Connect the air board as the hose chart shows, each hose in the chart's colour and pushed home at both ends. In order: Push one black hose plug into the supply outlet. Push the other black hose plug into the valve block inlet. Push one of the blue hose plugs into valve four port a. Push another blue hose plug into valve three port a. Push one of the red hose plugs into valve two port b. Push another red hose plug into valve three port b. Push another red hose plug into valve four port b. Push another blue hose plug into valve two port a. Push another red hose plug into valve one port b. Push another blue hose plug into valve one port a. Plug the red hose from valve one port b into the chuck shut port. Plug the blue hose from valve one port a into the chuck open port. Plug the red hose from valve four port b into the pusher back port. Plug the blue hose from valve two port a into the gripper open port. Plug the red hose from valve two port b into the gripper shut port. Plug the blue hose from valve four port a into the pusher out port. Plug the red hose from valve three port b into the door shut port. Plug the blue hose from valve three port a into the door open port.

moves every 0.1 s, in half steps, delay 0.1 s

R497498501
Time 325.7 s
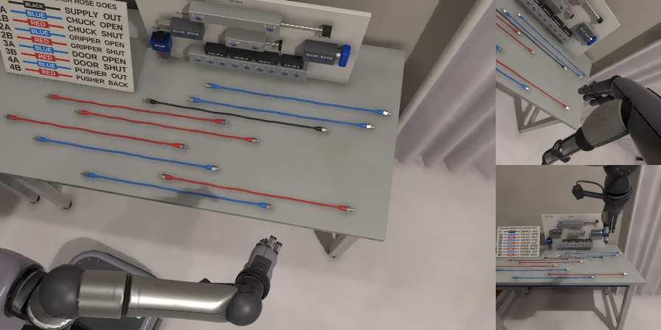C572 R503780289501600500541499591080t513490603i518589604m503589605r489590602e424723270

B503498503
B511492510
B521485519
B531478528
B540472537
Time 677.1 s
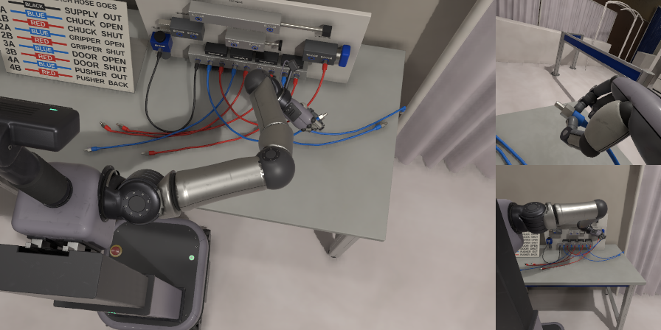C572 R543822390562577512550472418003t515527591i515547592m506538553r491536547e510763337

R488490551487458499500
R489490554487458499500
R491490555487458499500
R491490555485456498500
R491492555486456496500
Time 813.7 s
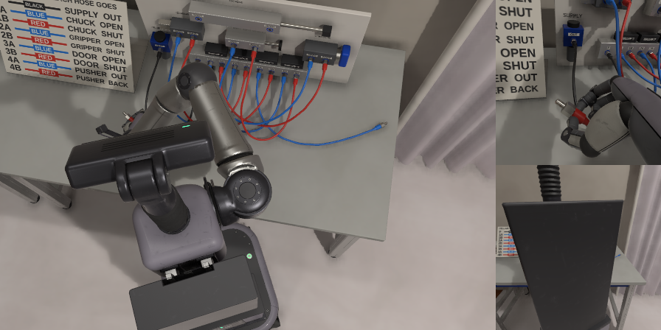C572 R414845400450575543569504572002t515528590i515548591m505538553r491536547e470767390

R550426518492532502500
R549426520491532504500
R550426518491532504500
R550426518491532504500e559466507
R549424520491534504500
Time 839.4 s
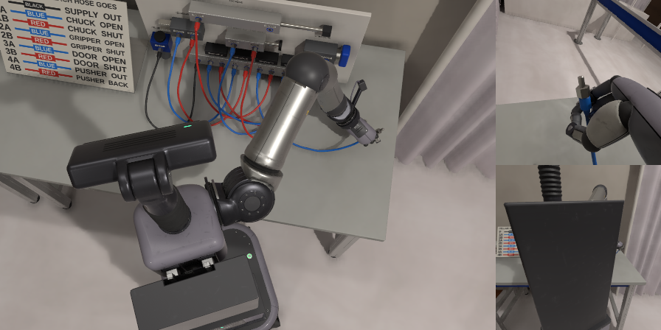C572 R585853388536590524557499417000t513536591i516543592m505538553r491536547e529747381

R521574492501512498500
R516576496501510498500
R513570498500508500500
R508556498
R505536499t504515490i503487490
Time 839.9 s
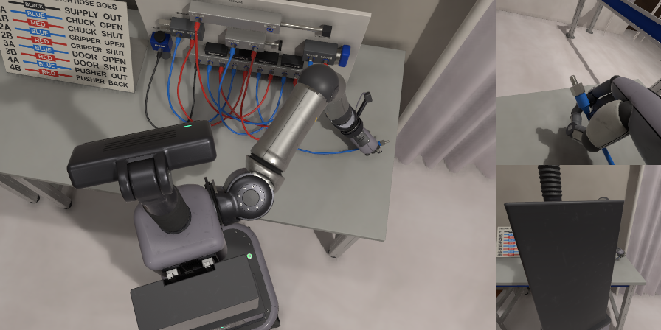C572 R589869387538590521550499413000t513536591i516543592m505538553r491536547e536762383

hold
R498504499
hold
hold
R498498499501502498500
hold
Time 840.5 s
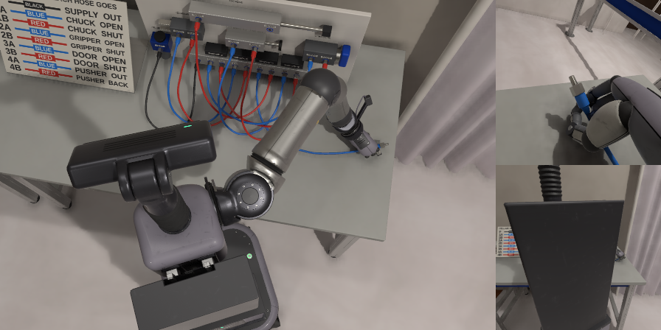C572 R589871387538590521550499413000t513536591i516543592m505538553r491536547e536765383

hold
R498498499500500500500
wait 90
R498504499
R498510499t504514490
R499514497t503509493i502492493m500500502r500499502e497516505
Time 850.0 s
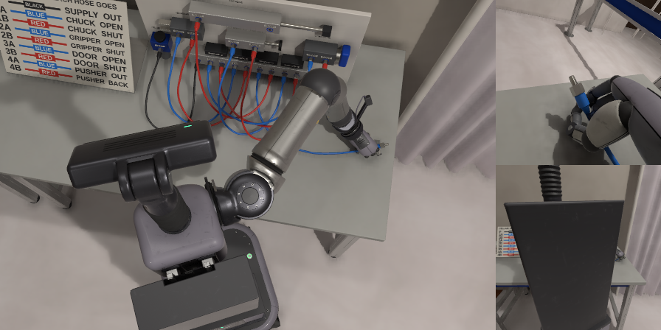C572 R589872387538590521550499413000t513536591i516543592m505538553r491536547e536765383

R502512497t502503497i500498497m500499504r500498505
R501508494t501490500i498512500m500498507r500499506
R503504490t501494501i499505501m500499508r500499505
R503500488t501489501i499511501m500500507r500500504
R504498486t500495500i499505500m500501505
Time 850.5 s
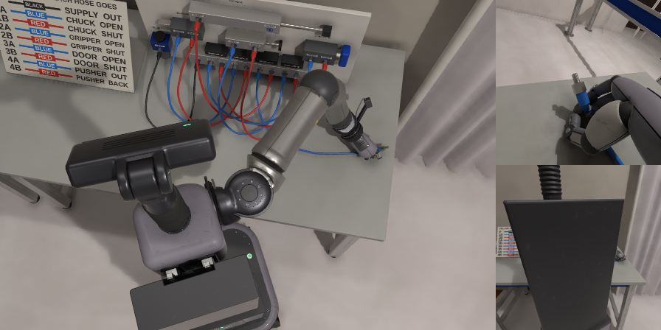C572 R590874386538590521549499413002t514528591i515551592m505536561r491534554e536767383

R504498486t500489500i499513499m500501504
R505496487t499484501i498521497
R504496489t498486501i498521496
R502494492t498490500i498515496m499500501
Rt499496500i500504500m499500500
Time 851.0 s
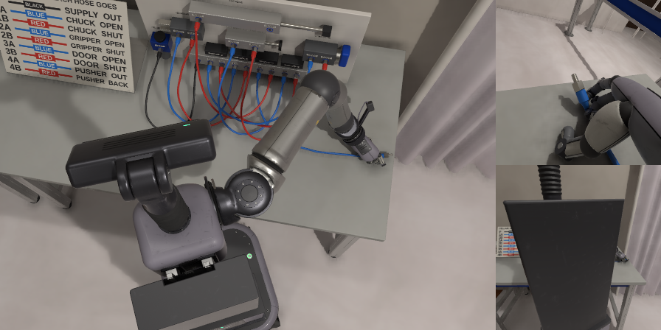C572 R591874383538590521549499413032t513512591i512575589m505537564r491534555e537767383

Ri500495503m500500498
Ri501492503
hold
hold
hold
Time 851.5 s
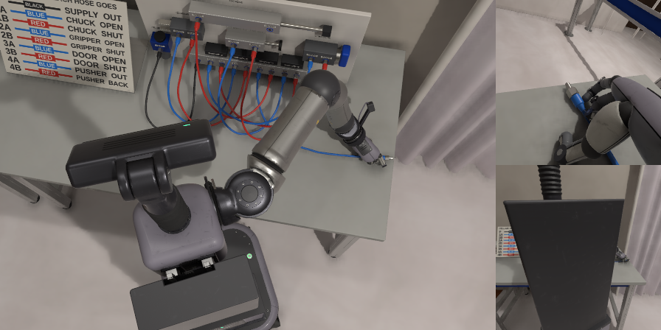C572 R591874383538590521549499413032t512509591i513570592m505537563r491534555e537767383

hold
R499486497
R499476495500502500500t500502499i500497500
R499476495502512497500t500503500i500496499m500500499
R500486493502524492500t501508499i501492498m500500497r500500498
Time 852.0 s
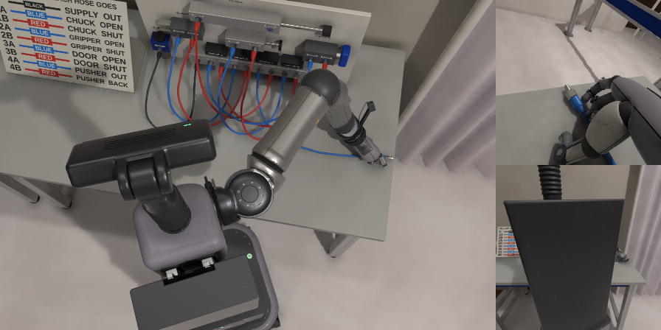C572 R591871383538590521549499413030t513510591i513569592m505537563r491534555e537764383

R501496494503532488500t500503500i500497500m500499500r500499500
R502498492503536488500t500504499i500497500m500499500
R501498494503536488500t501500500i500499501m500500502r500500501
R501498491503536488500t500501500i500497500m500501500
R501498491503534488500t501505499i501492498m500500498r500501498
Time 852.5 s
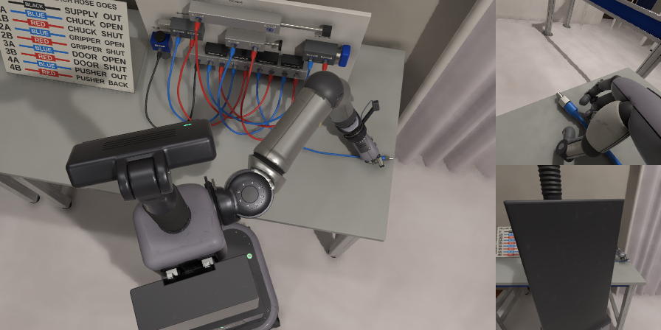C572 R592870381550586512526498404021t513515591i514563591m505536562r491534555e539767381

R501498494503534488500t501503500i501496500m500500501r500500501
R501498494503536488500t501503500m500500501r500500501
R500498496503534488500t500501500i500499501m500500501r500500501
R500498496502528489500t500506498i501494498m500500498r500500498
R500498496502522492500t500500499i500499500m499500500r500499500
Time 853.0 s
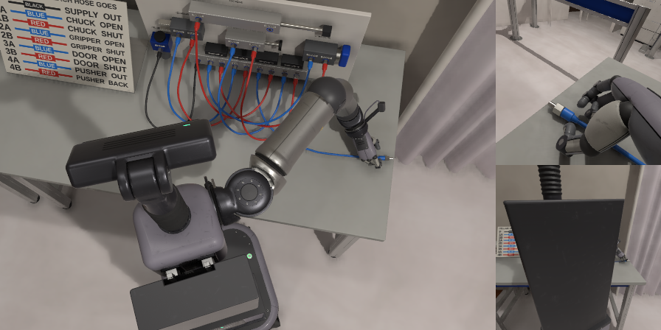C572 R593870380559581499500499400015t514520590i514558591m505536562r491534556e541772380

R500498496t500505499i500495499m500500499r500500499
Rt500499501i499503501m500500501r500500501
hold
hold
hold
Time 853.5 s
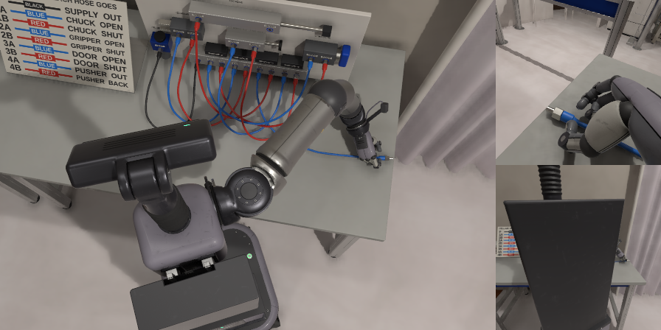C572 R593870379561579495493500400012t514522590i514557591m505536562r491534555e541773380

R509506496
R519516495
R522520494
R516518496
R508512498
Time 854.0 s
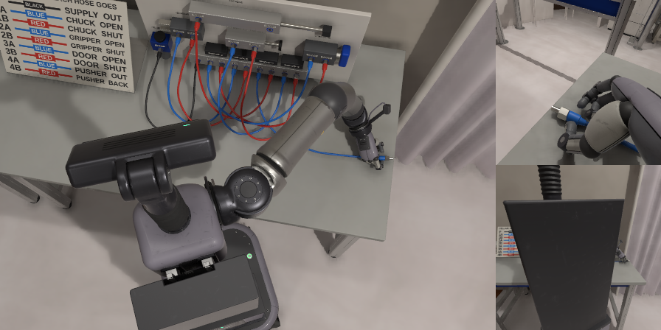C572 R596873378561579495493500400013t514521590i514558591m505536562r491534555e542777379

R503508499
R500506500
hold
Rm500500501
Rt500504500i500497500
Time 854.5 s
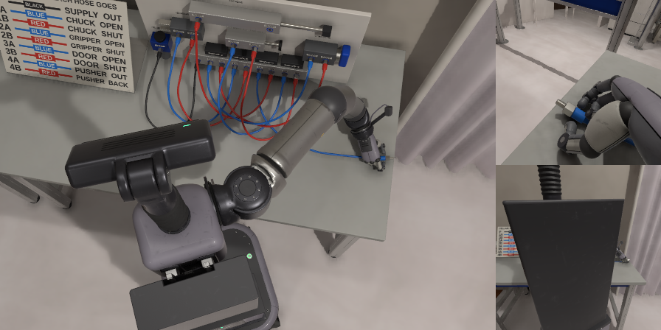C572 R597874378561579495493500400013t514521590i514558591m505536561r491534555e542779379

Rt501505500i501496500
hold
Ri500496500
Ri500496500
Rt500501500i500496500
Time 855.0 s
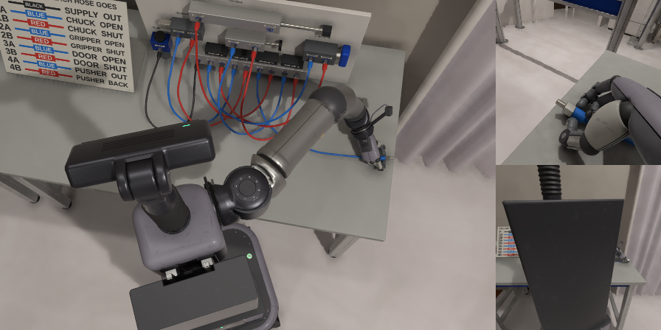C572 R597874378560580495493500400006t515526590i515553591m505536561r491534555e542779379

Rt500502500i501496500
Rt500503500i500501500
Rt500499500i500499500
Rt500503498i501495498m500501500r500500499
Rt501508496i502490495m500500498r500500498
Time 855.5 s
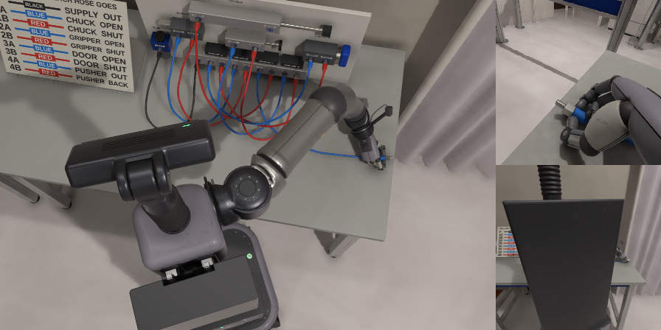C572 R597874378560580495493500400004t515527590i515551592m505536562r491534555e542779379

Rt501512494i502487493m500500497r500500498
Rt501512494r500500498
Rm500500497r500500498
Rr500500498
Rt502512494i496491495m500500497r500500498
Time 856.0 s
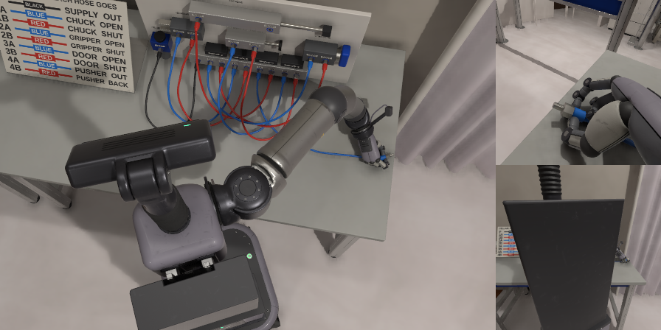C572 R597875378560580495493500400001t514528590i522547590m505537557r491534552e542779379

Rr500500498
hold
Rt503513494i498489494m500500498r500500498
hold
hold
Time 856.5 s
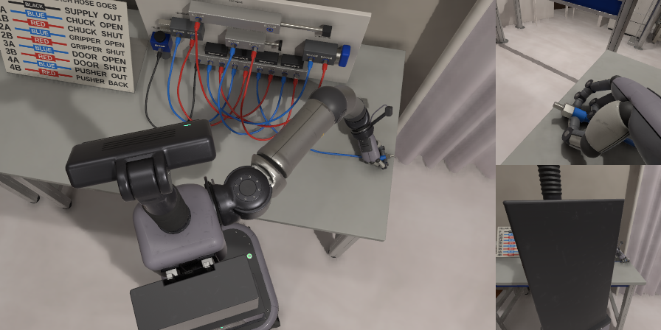C572 R597875378560580495493500400001t514528590i516548591m505537555r491535550e542779379

Rt502509496i502491495m500501499r500501498
R498492499m500501499
R497480501r500501498
R495462501498498499500i502492496
R491444504498492499500t501506498i501494497e494442506
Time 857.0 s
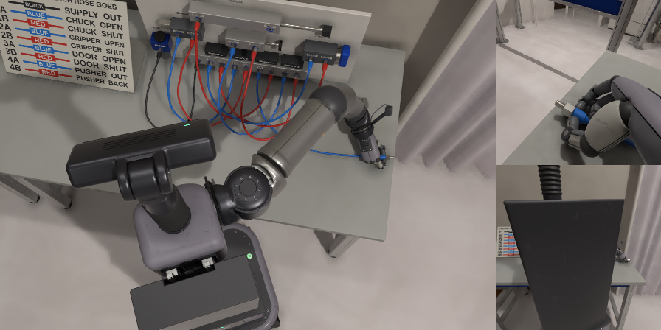C572 R597873379561579496493500400002t514528590i515548592m505538553r491536547e542776379

R488440504500488500500
R491458504
hold
hold
R498498499
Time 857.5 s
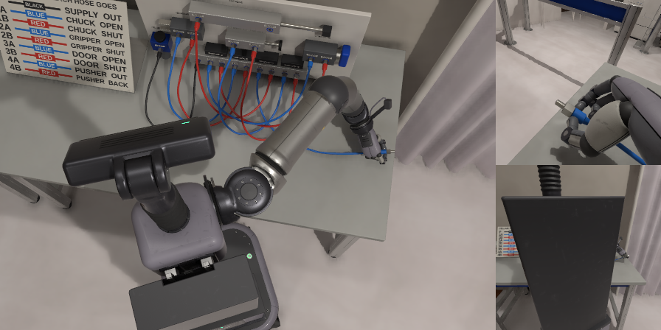C572 R596865380561580499499500400003t514528590i515548592m505538553r491536547e541767380

hold
hold
R492474502501492498500
R484450507500484500500
R474432508500478500500
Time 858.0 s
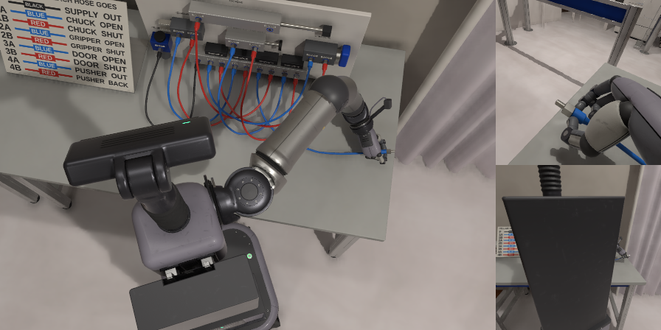C572 R595863380561579500501500400003t514528591i515548592m505538553r491536547e540763380

R469428505500476500500
R464428502499474502500
R461432503499474502500
R459434503499474502500
R457434505499474502500
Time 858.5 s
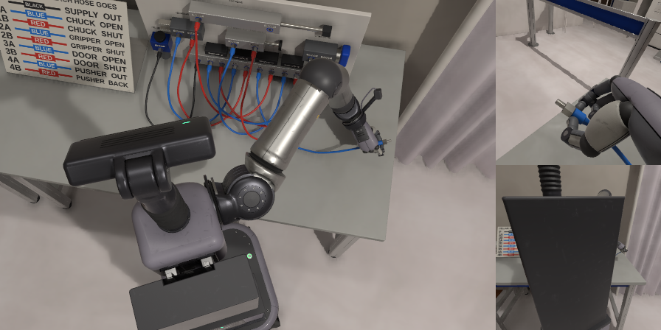C572 R587846382558580513522500402003t514528591i515548592m505538553r491536547e532745381

R456436504498472503500
R456438504498474503500e445436491
R452444506498476503500
R447448510498478503500
R442450512498478503500
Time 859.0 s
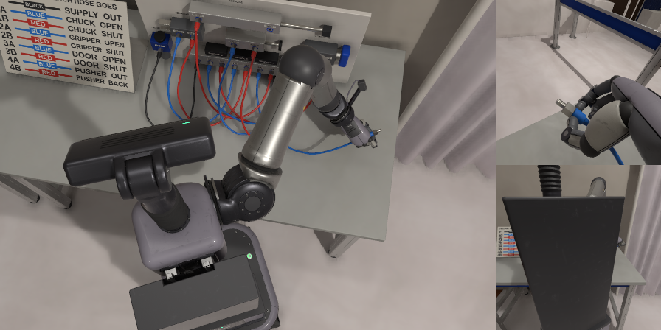C572 R577833384553582523541500409003t514528591i515548592m505538553r491536547e520731378

R441452514498478503500
R441452514498480503500
R441452514498480503500
R443450513498480503500
R442452515498480503500
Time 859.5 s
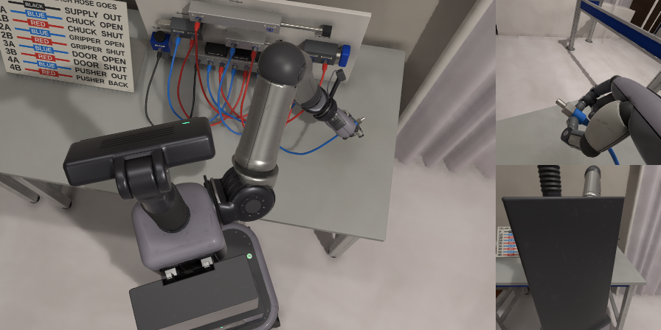C572 R565824387547583529554500416003t514528591i515548592m505538553r491536547e511720372

R440456518496480502500
R439460524496480502500
R439462529496480502500
R437462532498480503500
R437464532498480503500
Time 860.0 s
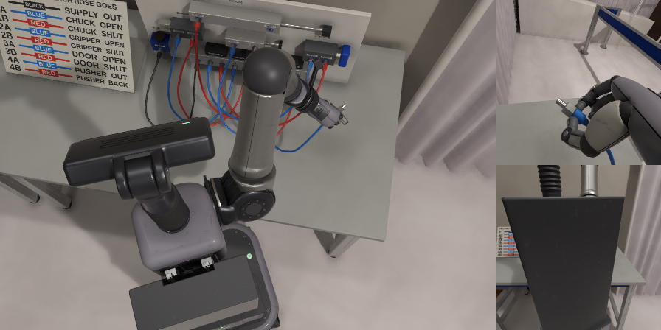C572 R552815392540585534566499425003t514528591i515548592m505538553r491536547e505712364

R437464532498480503500
R438466533496480502500
R439466536495482504500
R440468539497480505500
R440472541499476506500
